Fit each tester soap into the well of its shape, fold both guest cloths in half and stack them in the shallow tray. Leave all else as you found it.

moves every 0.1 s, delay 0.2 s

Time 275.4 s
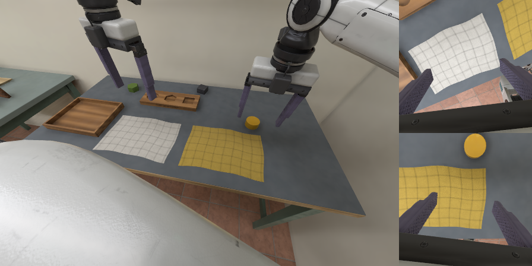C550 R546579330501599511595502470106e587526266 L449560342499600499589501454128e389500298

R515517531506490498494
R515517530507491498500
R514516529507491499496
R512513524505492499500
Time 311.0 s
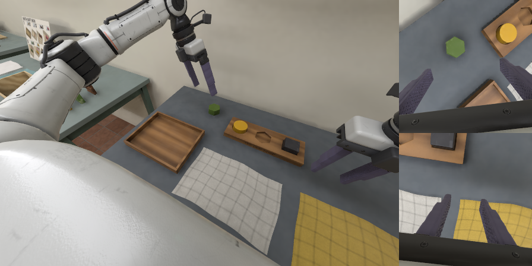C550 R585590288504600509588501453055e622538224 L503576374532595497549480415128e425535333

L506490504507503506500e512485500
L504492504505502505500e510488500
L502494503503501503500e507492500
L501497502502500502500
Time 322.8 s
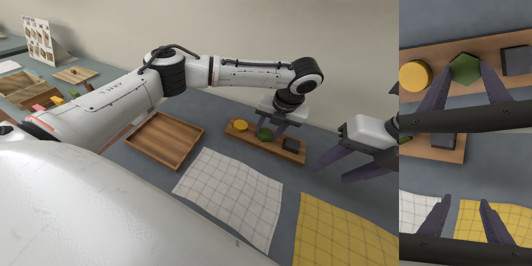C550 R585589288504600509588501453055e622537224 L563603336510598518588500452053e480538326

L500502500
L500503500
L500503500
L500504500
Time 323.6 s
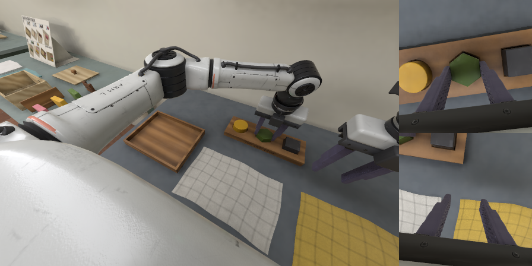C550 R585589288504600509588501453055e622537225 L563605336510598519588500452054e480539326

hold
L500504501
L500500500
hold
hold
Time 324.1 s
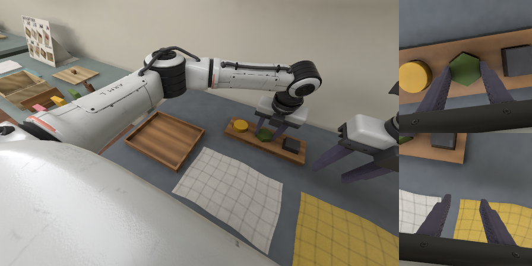C550 R585589288504600509588501453055e622537225 L563605336511598519588500452053e480539326

hold
hold
L500501500500500500515
hold
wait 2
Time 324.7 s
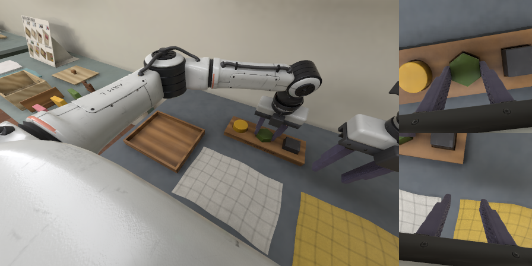C550 R585589288504600509588501453055e622537224 L563604336511598519588500452054e480539326

hold
hold
L501490499
L501481498
L499474497
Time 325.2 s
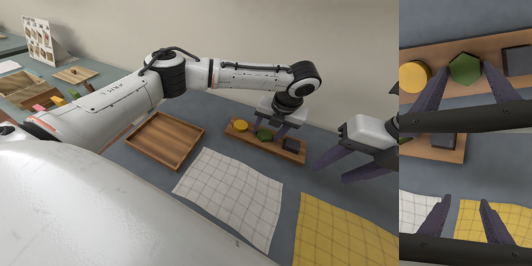C550 R585589288504600509588501453055e622537224 L563604336510598519588500452068e480539326

L497472496500501500496
L495474495498506502500
L492479494497511503495
L490483493496512504500
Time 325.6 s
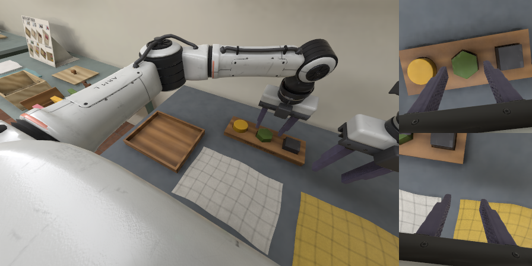C550 R585589288504600509588501453055e622537224 L562593334511598519587500450068e479534326

L487486492496512504500
L485488490496513504496
L483490489496513504500e490493504
L481492489496512504497
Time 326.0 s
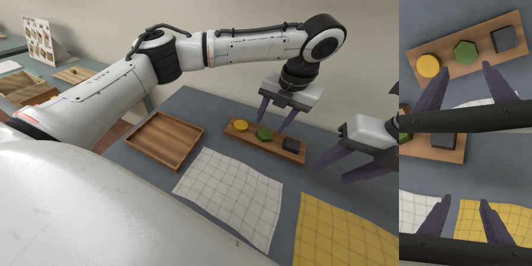C550 R585589288504600509588501453055e622537224 L557586331508599511576501435059e477531327

L480495489497511504496
L483497490497509503500
L488499493498507502500
L493500496
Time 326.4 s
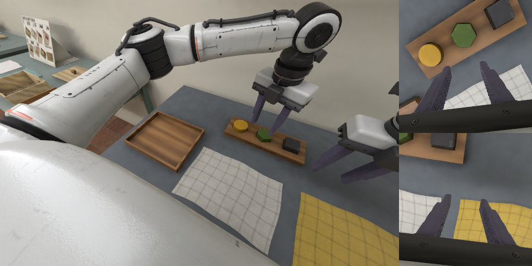C550 R585589288504600509588501453055e622537224 L549583326504600505563501422055e472529329

L497500499499501501500
L500500500
hold
B499500500
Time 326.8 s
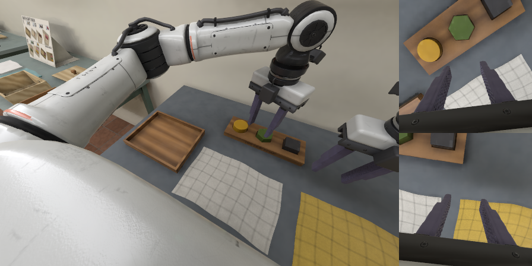C550 R585589288504600509588501453055e622537224 L546582325503600503559501419055e470529330

B490500500
B476500500
B463500500
B460500500
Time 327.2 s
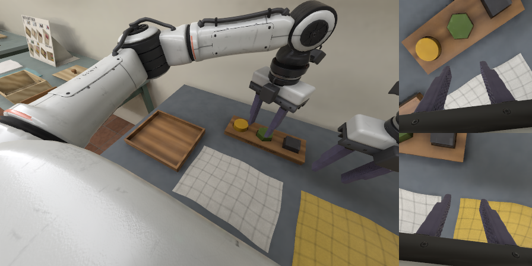C550 R584589288504600508588501453055e622537225 L546583324503600503559501419055e470529330

B468500500
B484500500
hold
hold
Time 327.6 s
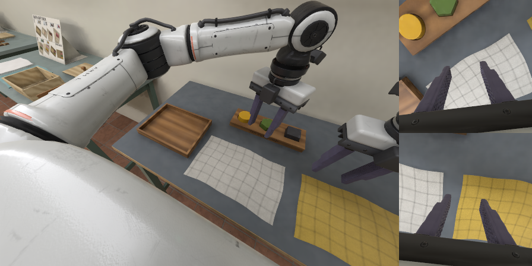C550 R585589288504599509588501453055e623538226 L547582325503600504559501419055e471530331

hold
hold
hold
hold
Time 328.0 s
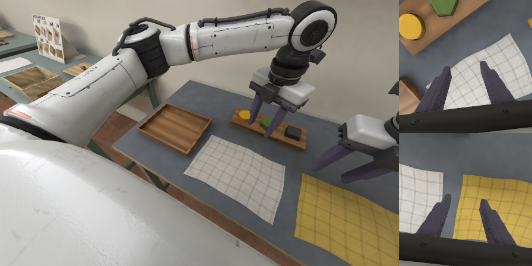C550 R585589288504600509588501453055e622537224 L547582325503600503559501419055e470529330

R498500495 L500500500500503500500
R496500490499500500503 L499500501500507500503
R493500485499501501500 L498500501500511501500
R491501482499501501500 L498501502500514501500
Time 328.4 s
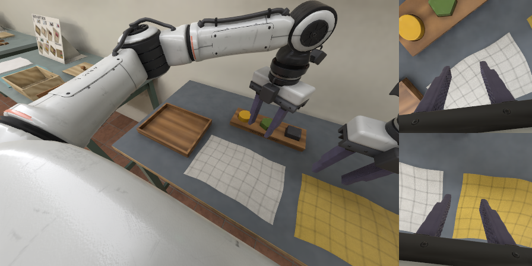C550 R584589286504600509588500453055e622537224 L546582325503600503557501418055e470529330

R489501480499501501500 L498501501500517501500
R488501479498500501494 L498500501500517501494
R488501481498500501500 L498500501500517501500
R488501483498501501500 L498501501500517501500
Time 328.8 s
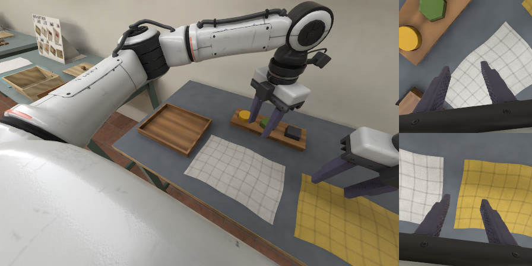C550 R580589278503600507588501452058e623538221 L545583325502600502537501407058e469530330

R487501484498501501500 L498502501500517501500
R487500485498501501500 L498501501500517501500
R488501486 L498501501500517501500
R489501487498500501500 L498502501500517502500
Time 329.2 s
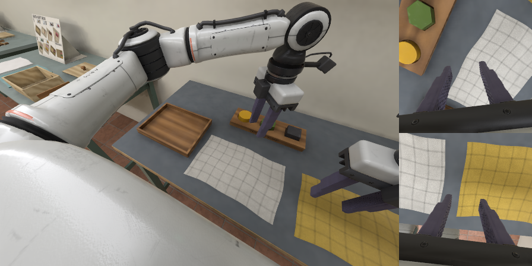C550 R574589271502600505587501451052e624538219 L544583326501600502511501401052e469531330

R489501488498501502500 L498502500500517502503
R488501489 L499502499500517501500e499497500
R489501491499500501503 L499501500500517500500
R489502492 L499501500500517500495
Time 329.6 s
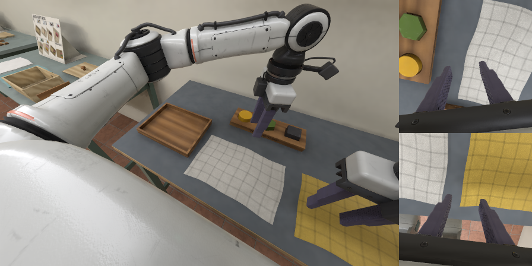C550 R569590265500600503586501450052e624538219 L543584326500600501485501401052e470531330

R489502494 L500502499500517500500
R487501496499500500495 L500502499500517500500
R485501498 L499502499500518500505
R484501499500500500500 L499502499500518500500
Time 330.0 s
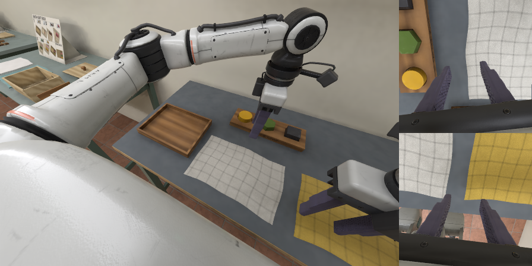C550 R564591262500600502587501450055e623539221 L543585326500600501460501408055e469531330

R484501501 L499502499500517500500
R484501502 L500502498500517500500
R484501504 L500502498500517500500
R483501505 L499502498500517500500
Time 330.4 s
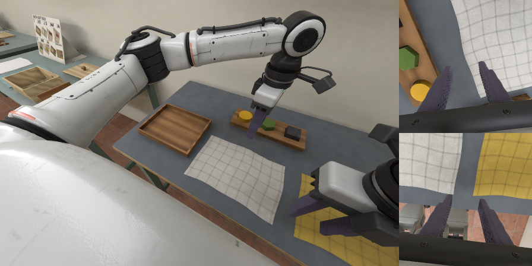C550 R557591262500600502587501450050e621538227 L542586326500600501437501422050e469533330

R483502505 L499503499500517500500
R484502506e491496518 L499503499500517500500
R484502507 L499503498500517500500
R485502507 L499503498500517500500
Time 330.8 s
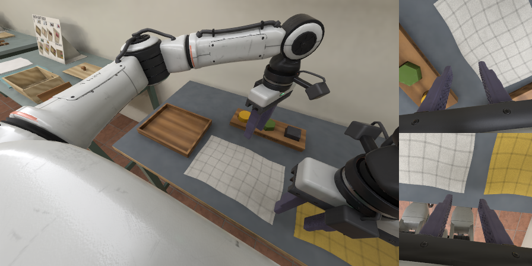C550 R550592264500600501587500450050e617538236 L542587326500600501419501441050e469534330

R486502508 L499503499500517500500
R486502509 L500502499500517500500e499498500
R485502511 L499502498500517500500
R484501512 L499502499500517500500
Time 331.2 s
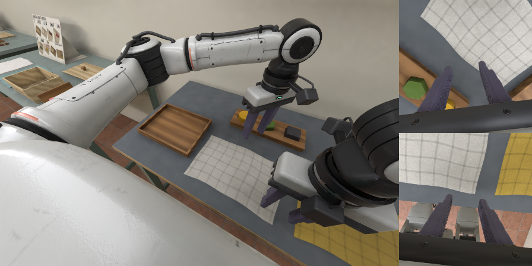C550 R544593267500600501586501450050e613537243 L542588325501600501406501465050e469534330

R483501514 L499502499500517500500
R483502515 L499502499500517500500
R483502515 L499502499500517500500
R482501516 L500503499500517500500
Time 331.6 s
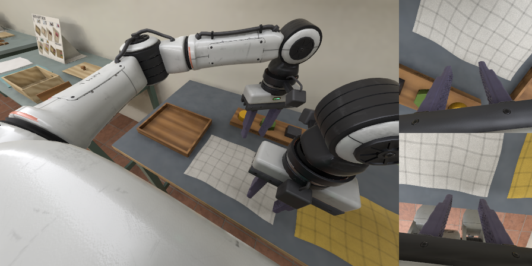C550 R537593273500600501587500450050e607537251 L541588325501600501400501490050e468534331

R482502516 L500503498500517500500
R483502515 L499503498500517500500
R484503514 L499503498500517500500
R486503513 L499504498500517500500
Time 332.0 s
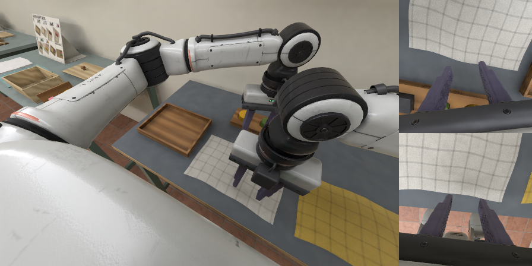C550 R529594280500600501586500450050e599537258 L541590325501600501401501517050e468535331

R488504511 L499505498500517500500e497500501
R491505509 L499507497500516500500
R495510508 L498511495500512500500
R498515507 L497516495500508500500
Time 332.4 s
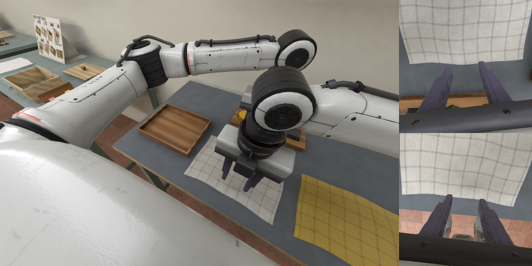C550 R523596285500600501586500450050e593538263 L541593324501600501409501541050e468537331

R502518506 L496518495500504500500
R504518505 L496518494
R503511504 L498511496
hold
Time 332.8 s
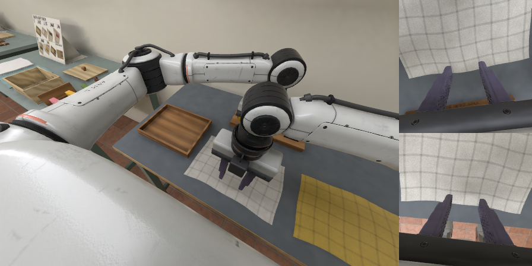C550 R523603288500600501587501450050e592541264 L540600322501600500414500551050e467540331

hold
hold
R500503500 L500503500
R500506500 L500506501
R500509500 L500509501
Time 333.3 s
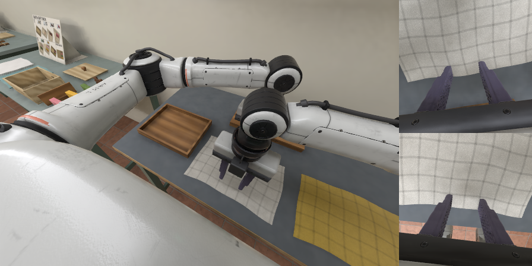C550 R523605289500600502587501450050e592543264 L540602321501600501414501551050e466542331

R500512501 L500511500
R499513501 L500513500
R499513501 L500513500
R499510500 L500510500
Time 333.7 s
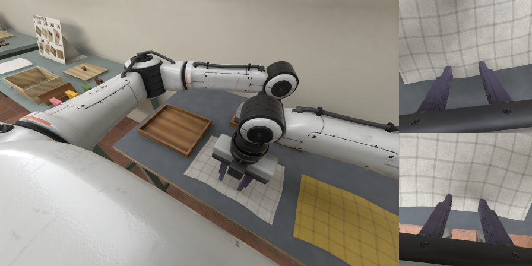C550 R523609289500600502586501450050e592545263 L540605321501600500414500551050e466543331

R500507500 L500507500
R500504500
L500501500
hold
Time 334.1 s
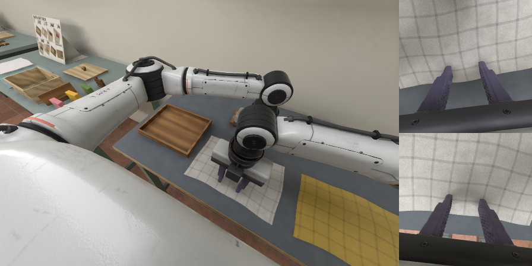C550 R523613289500600502587501450050e592547263 L540610321501600500414500551050e466546331

hold
L500501500
R500501500
L500502500
R499502500 L500503500
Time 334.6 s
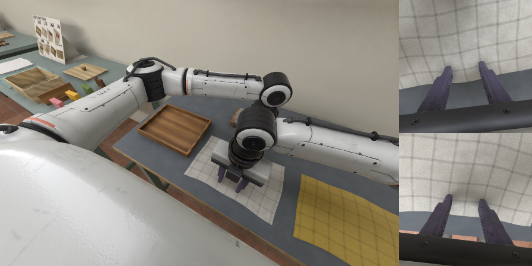C550 R523614289500600502586501450050e592547263 L540610321501600501414501551050e466546331

R499502500 L500503500
R500502500 L500502500
R500502500 L500502500
R500503500 L500502500
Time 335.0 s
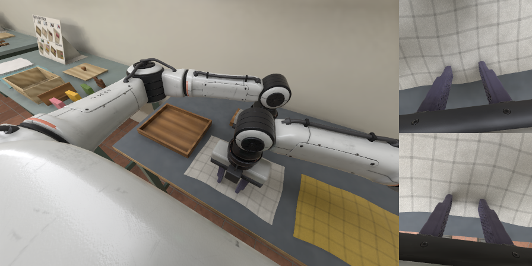C550 R523615289500600502586501450050e591548263 L540611321501600500414501551050e466547331

R500503500 L500502500
R500503500 L500502500
L500503500
R500500500 L500500500
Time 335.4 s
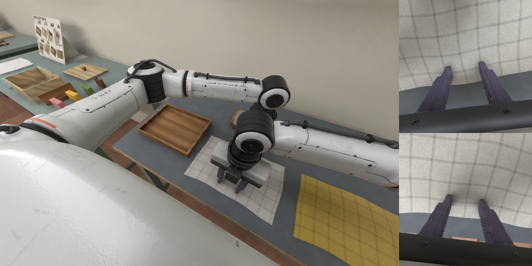C550 R523616289500600502587501450050e592548263 L540612321501600500414501551050e466547331

hold
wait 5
R500501500 L500501500
R500502500 L500502500
R500503500 L500503500
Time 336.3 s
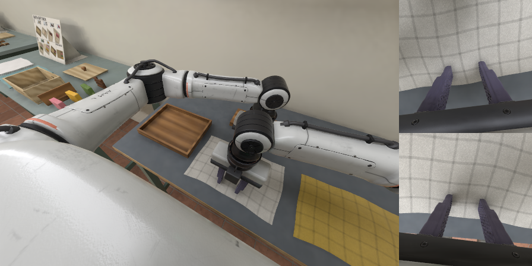C550 R523616289500600502586501450050e591548263 L540612321501600501414501551050e466547331

L500504500
L500505500
hold
L500504500
R500504500500500500496 L500504500500500500495
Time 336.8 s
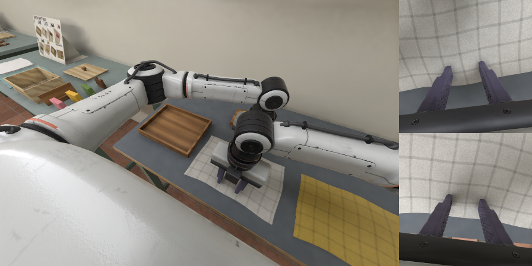C550 R523616289500600502586501450050e592549263 L540613321501600501414501551050e466548331

hold
R500503500499500500495 L500503500500500500495
hold
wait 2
R501503499500500500496 L500504500500500500495
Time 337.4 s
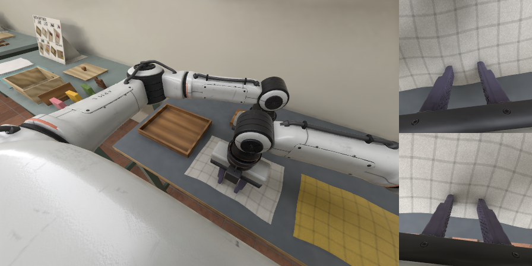C550 R523616289500600502587501450046e592549263 L540613321501600501414501551046e466548331

hold
hold
hold
R501503500499500500496 L500503500500500500496
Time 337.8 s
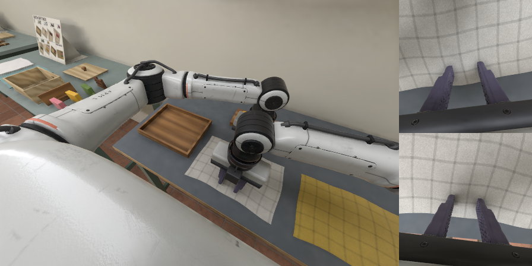C550 R523616289500600502587501450042e592549263 L540613321502600501414501551042e466548331

hold
R501503500500500500497 L500504500499500500497
hold
R501503500500500500497 L500503500500500500497
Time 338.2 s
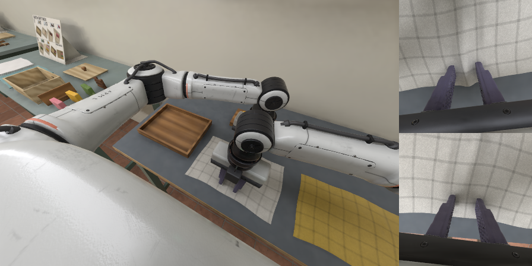C550 R523616289500600501587501450039e592549263 L540613321502600501414501551038e466548331

hold
R500503500500500500494 L500504500500500500495
hold
R500503500500500500496 L500504500500500500495
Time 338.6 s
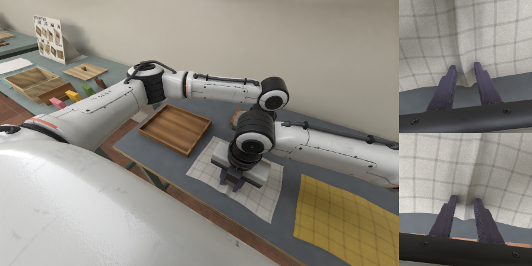C550 R523616289500600502587501450034e592549263 L540613321501600501414501551034e466548331

hold
R500503500499500500495 L500504500500500500495
hold
R500504500500500500495 L500503500499500500496
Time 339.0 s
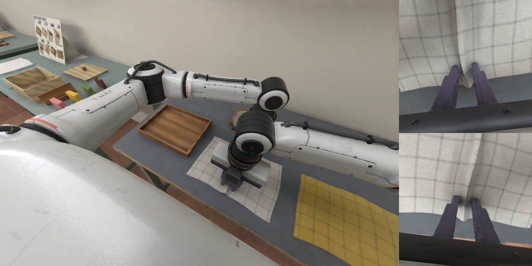C550 R523616289500600502587501450026e592549263 L540613321502600501414501551025e466548331

hold
R501503499 L500504500500500500497
hold
R501503500499500500496 L500504500500500500497
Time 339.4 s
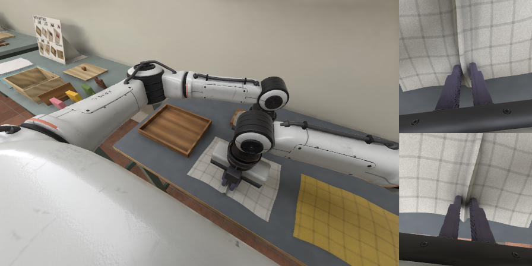C550 R523616289500600502587501450017e592549263 L540613321502600500414501551018e466548331

hold
R500503500500500500496 L500503500500500500496
hold
R501504499500500500497 L500504500500500500497
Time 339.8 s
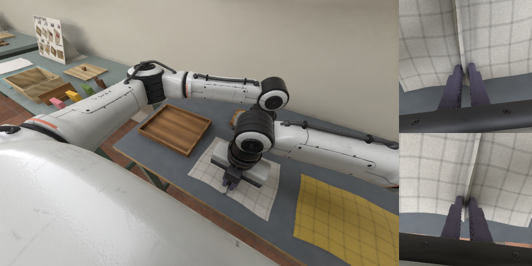C550 R523616289500600501587501450013e592549263 L540613321502600501414501551013e466548331

hold
R501503499499500500495 L499504501500500501495
hold
hold
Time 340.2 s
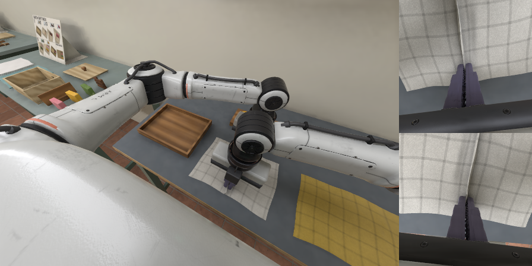C550 R523616289499600502587502450003e592549263 L540613321502600501414501551003e466548331

L499504501500500500500
hold
R501504500
hold
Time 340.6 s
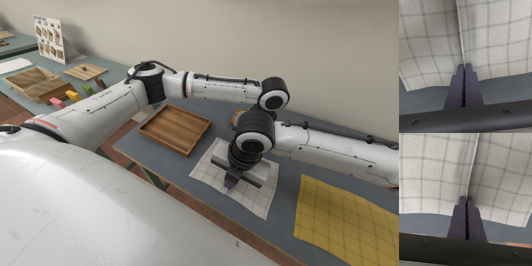C550 R523616289499600502587501450002e592549263 L540613321502600501414501551002e466548331

hold
R500500499 L499500501
R500495499 L499495501
R500488500 L499488501
R500482500 L500482500
R500480499 L500480499
